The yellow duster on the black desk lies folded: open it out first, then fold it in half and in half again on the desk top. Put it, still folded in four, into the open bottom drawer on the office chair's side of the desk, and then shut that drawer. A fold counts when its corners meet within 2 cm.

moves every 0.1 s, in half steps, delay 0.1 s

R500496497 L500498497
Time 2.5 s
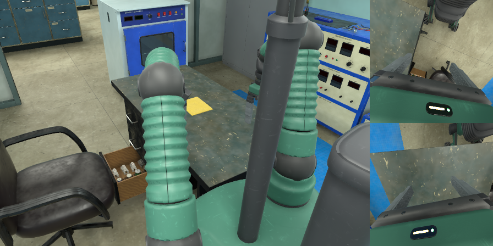C534 R574657498500600500422500438110e573555427 L486648456500600500422500438110e489564379

hold
Le483504502
Le473504501
Le470506501
Le476506501
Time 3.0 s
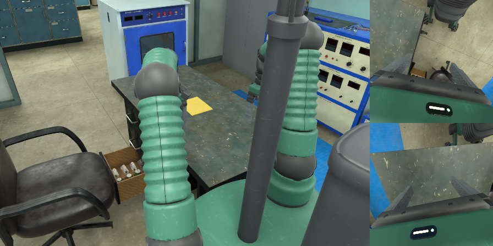C534 R574656498500600500422500438110e573555427 L486648456500600500422500437110e484564379

hold
L500496497
hold
hold
hold
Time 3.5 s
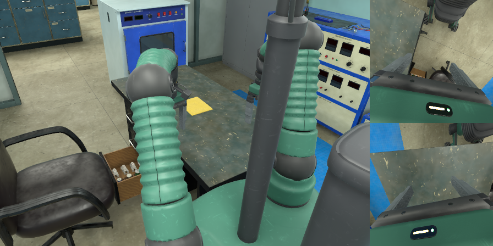C534 R574656498500600500422500438110e573555427 L486648456500600500422500437110e483564379

hold
B499499501
B498498502
B497497502
B497496503
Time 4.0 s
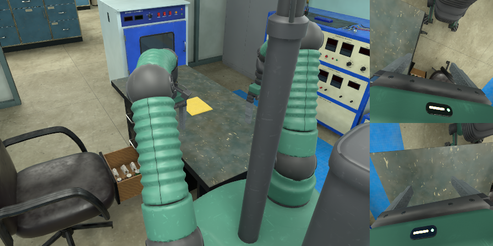C534 R575656498500600500422500437110e574555427 L486648456500600500422500437110e484564379

B496495504
B495494505
B495493505
B495493505
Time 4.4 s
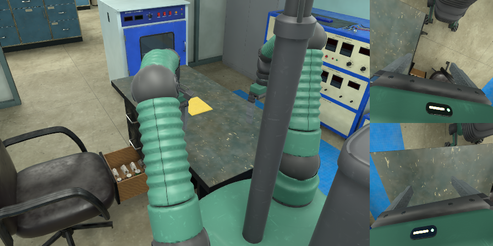C534 R576656499500600500423500436110e576555428 L488648455500600500423500436110e487564378

B494493506
B493493506
B493492506
B493492506
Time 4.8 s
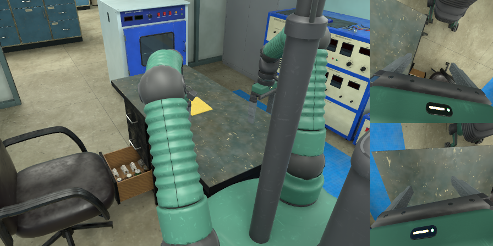C534 R578656499500600500424500435110e579555428 L490648454500600500424500435110e490564377

B494492506
B494492506
B494492506
B494493506
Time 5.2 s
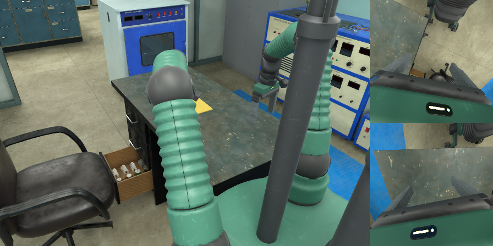C534 R579657500500600500425500433110e582555429 L493648453500600500425500433110e494564376

B495494505
B495495504
B496495504
B497496503
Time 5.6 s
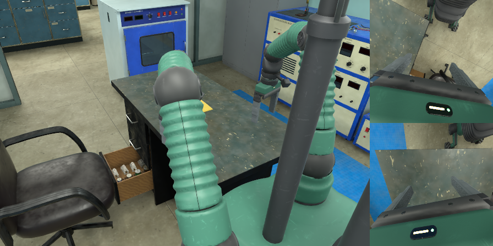C534 R581656500500600500426500432110e584555429 L495648452500600500426500432110e497564375

B498497502
B498498502
hold
hold
